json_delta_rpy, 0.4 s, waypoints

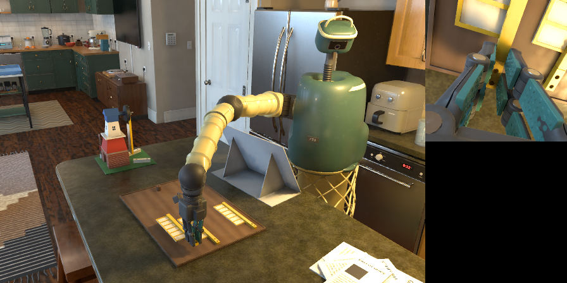R 1038 -158 59, 0 0 -100, -90 43 0, 13. Base. Camera 1878 414 797, -80 -48 -36, -51 86 0

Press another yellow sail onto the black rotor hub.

{"arm": {"position": {"x": -64.9, "y": -133.2, "z": 52.8}, "rotation": {"roll": -26.0, "pitch": -8.9, "yaw": -0.1}, "grip": 0.00}}
